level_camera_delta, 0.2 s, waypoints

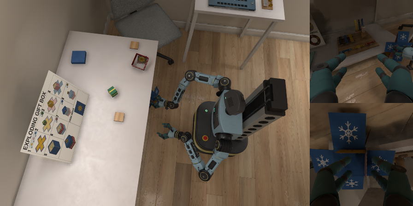R 36 1985 803, -78 51 37, -47 -8 -88, 45, tips 19 -31 131, 19 31 131, -19 31 131, -19 -31 131. L 98 1807 481, -79 49 37, 47 9 88, 70, tips 18 43 131, 19 -43 131, -19 -43 131, -19 43 131. Base. Camera 2118, 2 93 37, 100 -2 0

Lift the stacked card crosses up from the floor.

R500499500500500500491t500505500i500495500m500495500r500505500 L500500501500500500501t500500500i500500500m500500500r500500501 B499501500
